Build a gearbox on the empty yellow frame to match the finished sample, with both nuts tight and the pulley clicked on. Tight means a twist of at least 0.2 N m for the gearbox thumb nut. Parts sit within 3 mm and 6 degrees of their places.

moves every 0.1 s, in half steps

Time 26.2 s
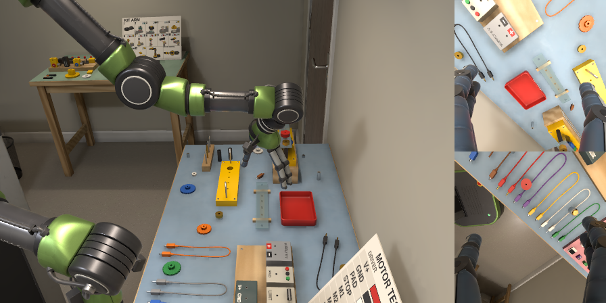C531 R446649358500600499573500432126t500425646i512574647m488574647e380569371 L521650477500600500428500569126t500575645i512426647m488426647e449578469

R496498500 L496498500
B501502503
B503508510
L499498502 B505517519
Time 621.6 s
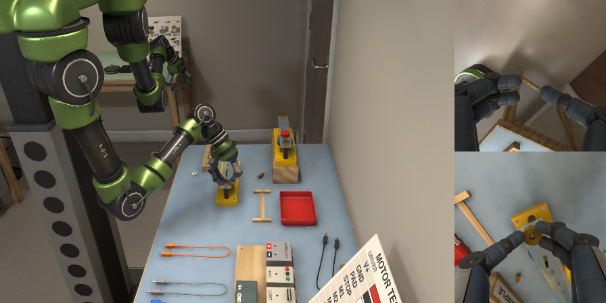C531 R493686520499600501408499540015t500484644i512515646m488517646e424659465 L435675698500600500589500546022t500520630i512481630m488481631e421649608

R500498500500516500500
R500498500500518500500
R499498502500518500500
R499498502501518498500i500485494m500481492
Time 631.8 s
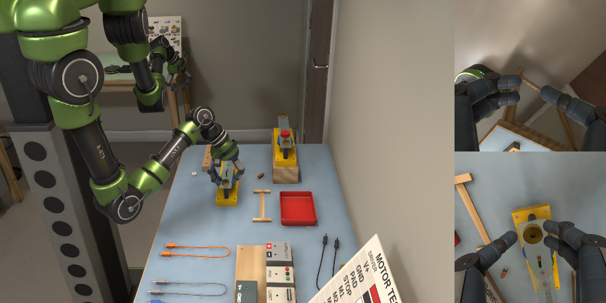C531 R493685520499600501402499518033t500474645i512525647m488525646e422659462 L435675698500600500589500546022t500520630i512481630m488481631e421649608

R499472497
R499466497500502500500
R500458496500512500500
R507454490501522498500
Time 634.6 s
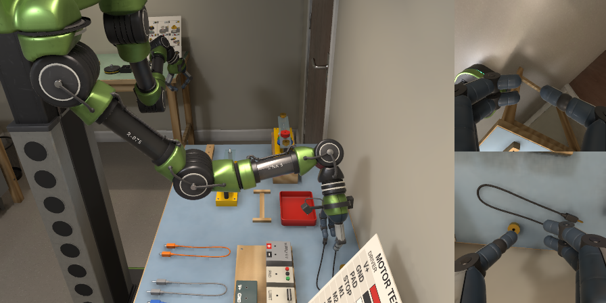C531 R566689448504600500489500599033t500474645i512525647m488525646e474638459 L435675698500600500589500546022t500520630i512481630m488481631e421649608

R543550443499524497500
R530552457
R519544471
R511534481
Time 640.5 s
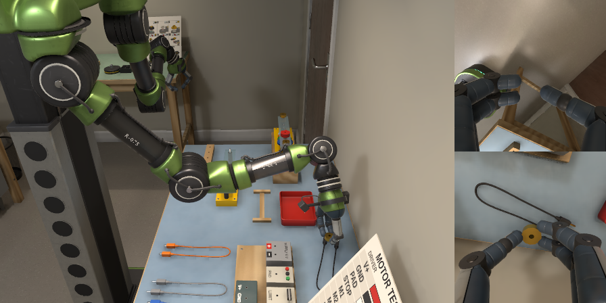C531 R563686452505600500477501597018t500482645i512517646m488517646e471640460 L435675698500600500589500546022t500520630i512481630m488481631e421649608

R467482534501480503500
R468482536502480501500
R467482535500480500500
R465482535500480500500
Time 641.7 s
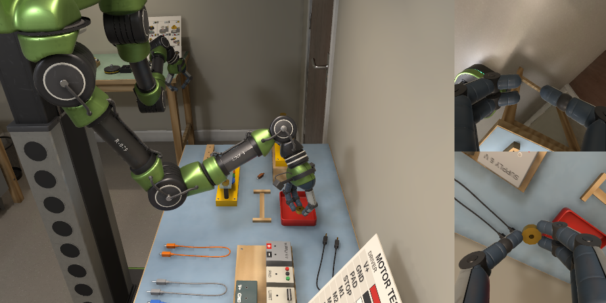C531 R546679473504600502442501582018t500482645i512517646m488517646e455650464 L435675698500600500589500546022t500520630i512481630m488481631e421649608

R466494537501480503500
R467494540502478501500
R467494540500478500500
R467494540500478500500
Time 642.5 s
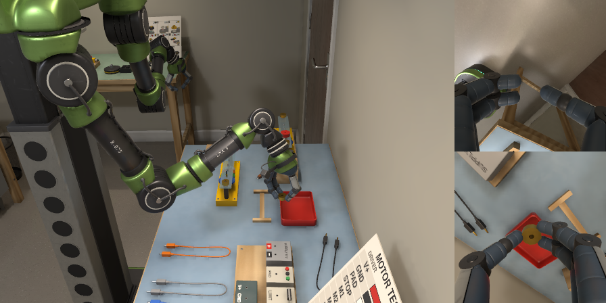C531 R535677487503600503423500564017t500482645i512517646m488517646e446653466 L435675698500600500589500546022t500520630i512481630m488481631e421649608

R468494538500478500500
R467494540500478500500
R469494541502480501500
R468494543502478501500
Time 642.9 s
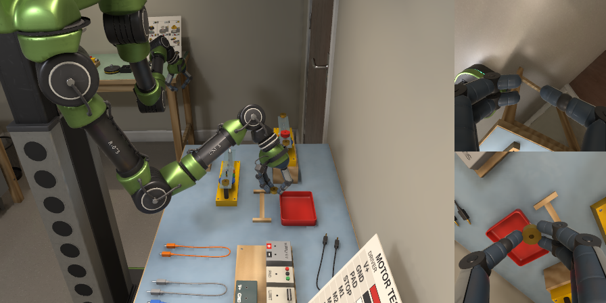C531 R530676494502600503415500553017t500482645i512517646m488517646e442655467 L435675698500600500589500546022t500520630i512481630m488481631e421649608

R470494542500478500500
R470494543500478500500
R471496544500478500500
R471496544500478500500
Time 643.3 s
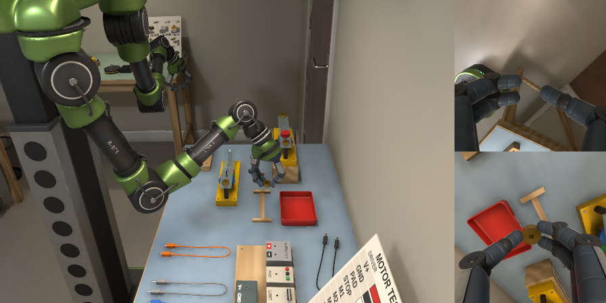C531 R525675502502600503409500541017t500482645i512517646m488517646e440655468 L435675698500600500589500546022t500520630i512481630m488481631e421649608

R471496544500478500500
R471494544502478501500
R471494544502478501500
R473494545502478501500
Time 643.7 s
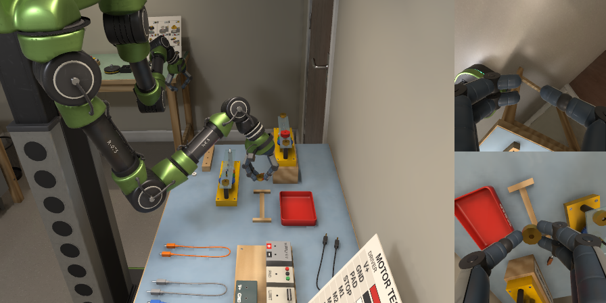C531 R520675511501600504404500529017t500482645i512517646m488517646e438656469 L435675698500600500589500546022t500520630i512481630m488481631e421649608

R475496546500478500500
R478496545500478500500
R478496545500478500500
R476496544500478500500
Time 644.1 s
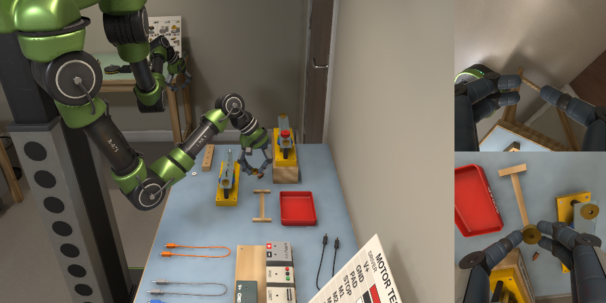C531 R516674519501600503401500516017t500482645i512517646m488517646e437655471 L435675698500600500589500546022t500520630i512481630m488481631e421649608

R475498546500476500500
R476500548500476500500
R478500549502478501500
R479498547500478500500
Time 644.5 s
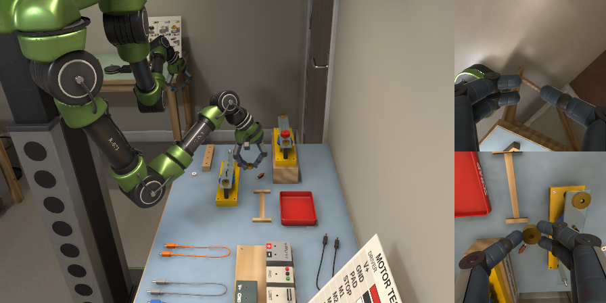C531 R513674527500600503400500502017t500482645i512517646m488517646e436655473 L435675698500600500589500546022t500520630i512481630m488481631e421649608

R479496547500478500500
R479496547500478500500
R481498548502478501500
R481498548502478501500
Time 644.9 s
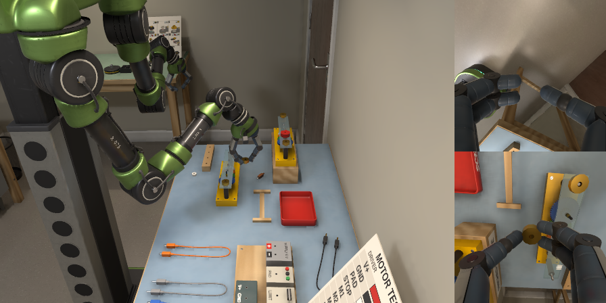C531 R509674536499600503401500488017t500482645i512517646m488517646e437654476 L435675698500600500589500546022t500520630i512481630m488481631e421649608

R481500548500478500500
R481500546501478498500
R481500546501476498500
R480500546502478501500
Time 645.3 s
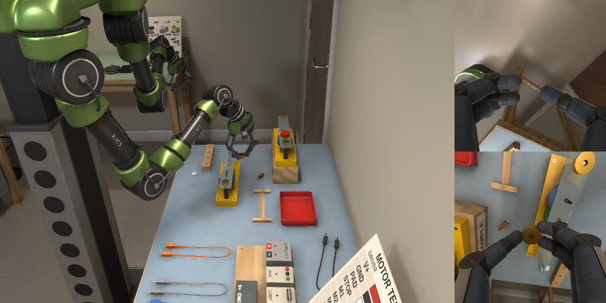C531 R506675545499600503403500475017t500482645i512517646m488517646e437654479 L435675698500600500589500546022t500520630i512481630m488481631e421649608

R479498547500478500500
R479498547500478500500
R481500548500478500500
R481500548502478501500
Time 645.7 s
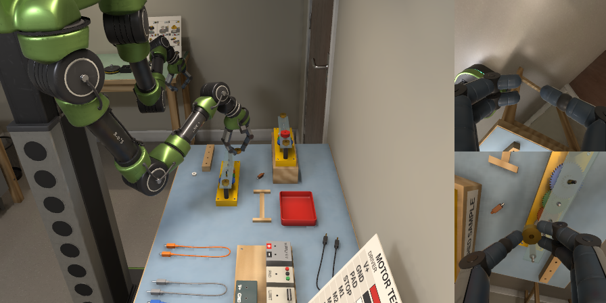C531 R503675553499600502407500462017t500482645i512517646m488517646e437652483 L435675698500600500589500546022t500520630i512481630m488481631e421649608

R481502548502478501500
R481502548503478499500
R481502548501480498500
R482502549501482498500
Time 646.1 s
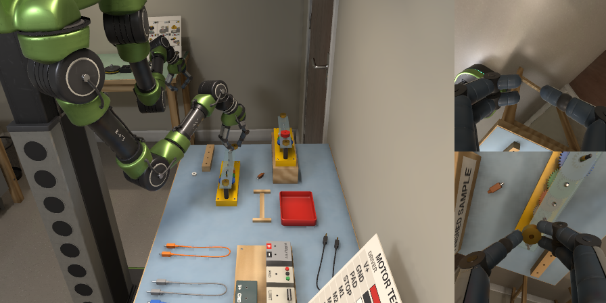C531 R500675562499600502413500451017t500482645i512517646m488517646e438651486 L435675698500600500589500546022t500520630i512481630m488481631e421649608

R482502549500482500500
R483502547502482501500
R484506545502482501500
R484512541500484500500
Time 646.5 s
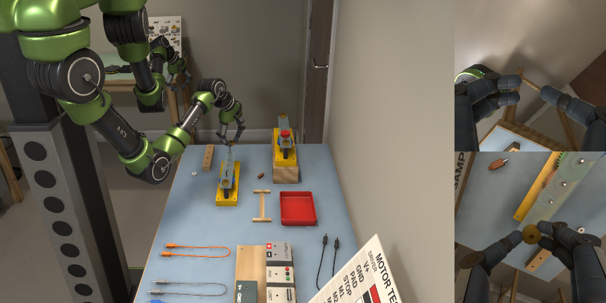C531 R498677571498600502419500442017t500482645i512517646m488517646e438649490 L435675698500600500589500546022t500520630i512481630m488481631e421649608

R488518532500488500500
R488524521
R493524510
R495518502
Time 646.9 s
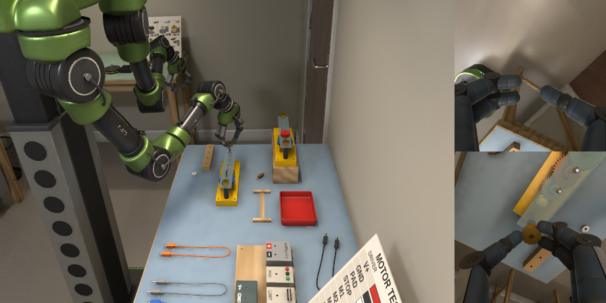C531 R496681575498600502421499438017t500482645i512517646m488517646e438648492 L435675698500600500589500546022t500520630i512481630m488481631e421649608

R499510497
R499504497
Rt500507498
hold
hold
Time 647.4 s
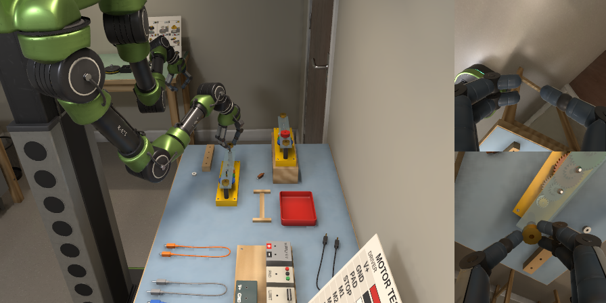C531 R496682575498600502421499438017t500483645i512517646m488517646e438648492 L435675698500600500589500546022t500520630i512481630m488481631e421649608

R496500498503500499500
R496500498503500497500
R496500498
R498500499503500497500
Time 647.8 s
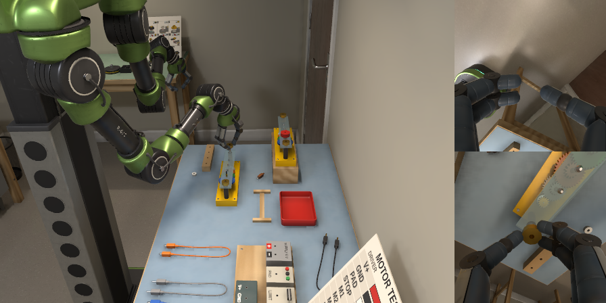C531 R496682575499600503421501438017t500483645i512517646m488517646e438649491 L435675698500600500589500546022t500520630i512481630m488481631e421649608

hold
R498500499
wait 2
R496500498499500502500
R496500498500500504500
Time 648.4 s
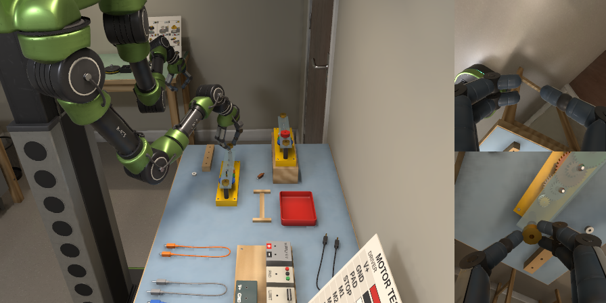C531 R496682575499600504421502438017t500483645i512517646m488517646e437649491 L435675698500600500589500546022t500520630i512481630m488481631e421649608

R498500499499500506500
hold
hold
R498498499499498502500
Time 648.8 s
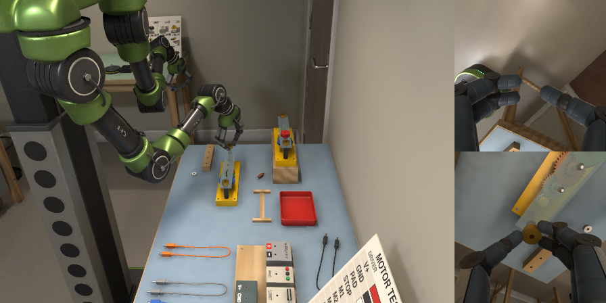C531 R496683575496600504421499438017t500483645i512517646m488517646e438649491 L435675698500600500589500546022t500520630i512481630m488481631e421649608

hold
hold
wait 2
R499500497
hold
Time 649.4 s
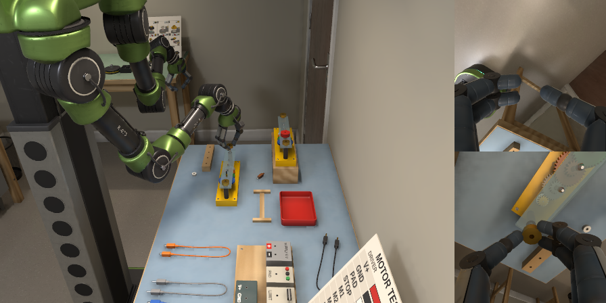C531 R496683575496600503422499438017t500483645i512517646m488517646e439648492 L435675698500600500589500546022t500520630i512481630m488481631e421649608

R499502497i500496500
R498502499
R498502499
R498502499
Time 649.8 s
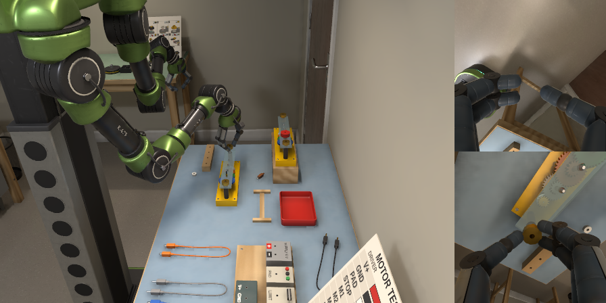C531 R496683575496600503422499438017t500483645i512518647m488517646e439648492 L435675698500600500589500546022t500520630i512481630m488481631e421649608

R499504497
R499504497i500495498
R499504497
hold
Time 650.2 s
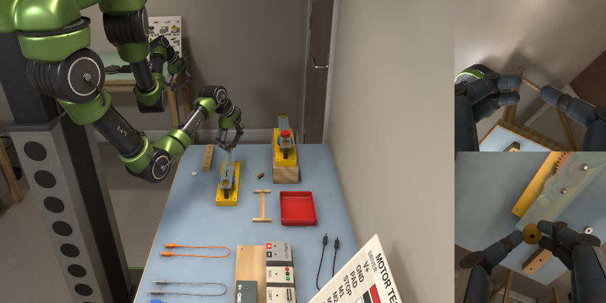C531 R496684575496600503422499438017t500483645i512518647m488517646e438648491 L435675698500600500589500546022t500520630i512481630m488481631e421649608

hold
R496500498
R496502498
hold
R498498499
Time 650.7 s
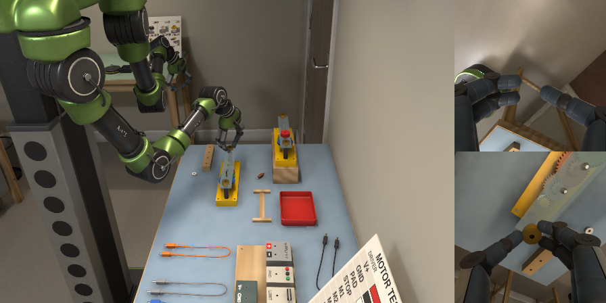C531 R496685575496600503422499438017t500483645i512517647m488517646e438649491 L435675698500600500589500546022t500520630i512481630m488481631e421649608

hold
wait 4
R499496497500518500500
R499496497500534500500
R499496497501544498500
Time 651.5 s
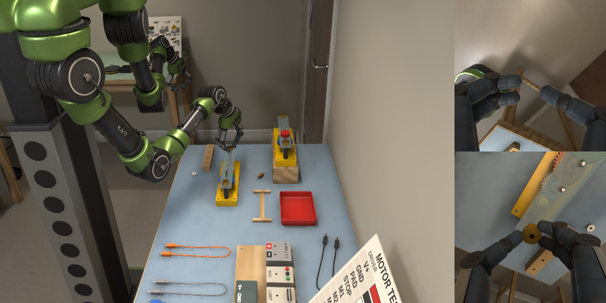C531 R496685575496600504417498445017t500483645i512517647m488517646e438648492 L435675698500600500589500546022t500520630i512481630m488481631e421649608

R499496497501548498500
R499496497500548500500
R499496497500548500500
R499496497500548500500
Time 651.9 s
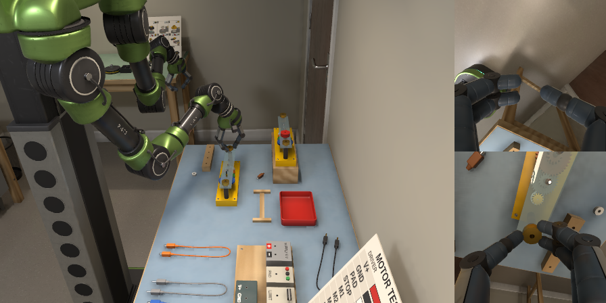C531 R496685575497600505404498471017t500483645i512517647m488517646e438647494 L435675698500600500589500546022t500520630i512481630m488481631e421649608

R499496497501548498500
R499496497500548500500
R497496497500548500500
R497496497498548499500
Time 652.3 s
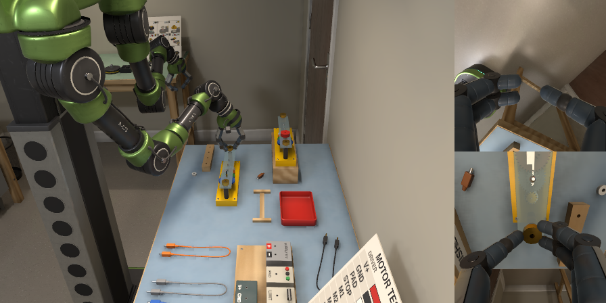C531 R496685575498600506400499499017t500483645i512518647m488518646e438646497 L435675698500600500589500546022t500520630i512481630m488481631e421649608

R496496498498548499500
R496496498500548500500
R498496499500548500500
R499496497500548500500
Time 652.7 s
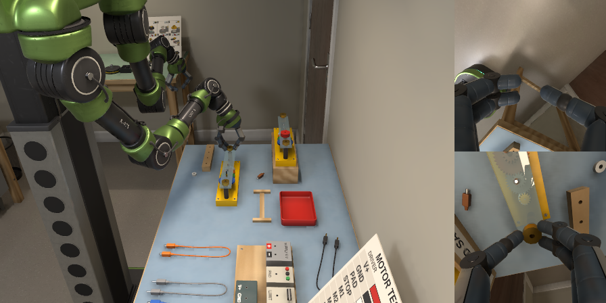C531 R496685574500600506404499528017t500483645i512518647m488517646e439643501 L435675698500600500589500546022t500520630i512481630m488481631e421649608

R496496498500548500500
R496496498500548500500
R497496497500548500500
R499496497500548500500
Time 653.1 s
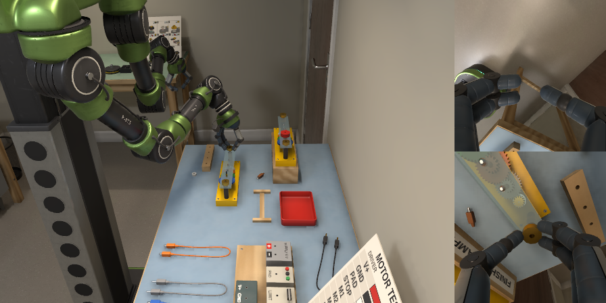C531 R496685574502600506416498555017t500483645i512518647m488517646e441640505 L435675698500600500589500546022t500520630i512481630m488481631e421649608

R498496499498548499500
R498496499498548499500
R498496499500546500500
R499496497500532500500
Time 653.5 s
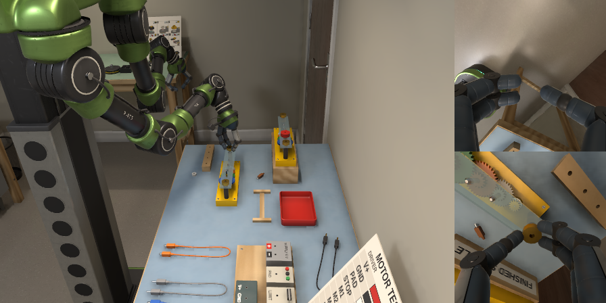C531 R496684574504600504435499576017t500483645i512518647m488517646e443636509 L435675698500600500589500546022t500520630i512481630m488481631e421649608

hold
hold
hold
hold
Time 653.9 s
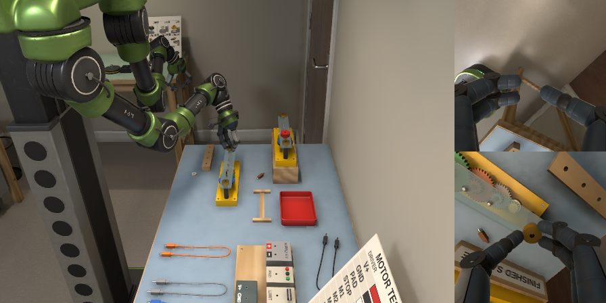C531 R496684574504600504441499581017t500483645i512518647m488517646e444635510 L435675698500600500589500546022t500520630i512481630m488481631e421649608

R499496497500486500500t500503499i500497499m500497499
R499498497498470499500t500499500i500499500m500499500
R498498499498458499500t500498500i500501500m500502500
R498498499498454499500t500497500i500502500m500503500
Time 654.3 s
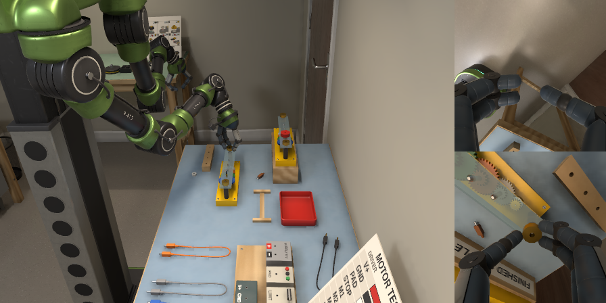C531 R496684574503600504428500569021t500481646i512520647m488518646e442637509 L435675698500600500589500546022t500520630i512481630m488481631e421649608

R499500497498454499500t500496500i500503500m500504500
R499500497498454499500t500495500i500505499m500505500
R498500499498454499500i500503499m500503500
R498498499498454499500m500502500
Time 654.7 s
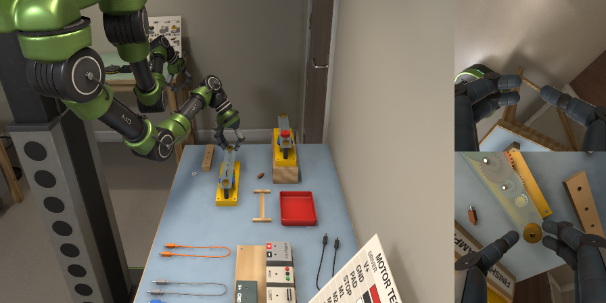C531 R496684574502600503411501546030t500476646i512523647m488523646e440640505 L435675698500600500589500546022t500520630i512481630m488481631e421649608

R498500499498456499500
R498500499498456499500
R498500499500456500500
R498500499500454500500
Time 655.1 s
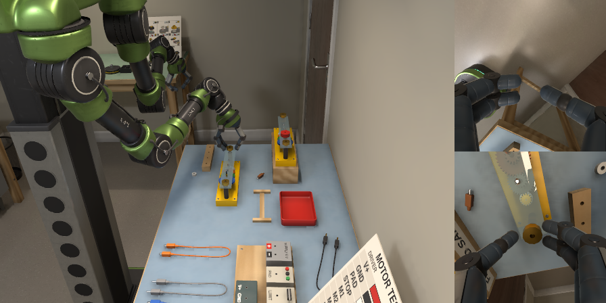C531 R496685574501600502402501521030t500476646i512524646m488523647e439643502 L435675698500600500589500546022t500520630i512481630m488481631e421649608

R498498499500454500500
R498500499498454499500
R498498499498454499500
R498498499500454500500
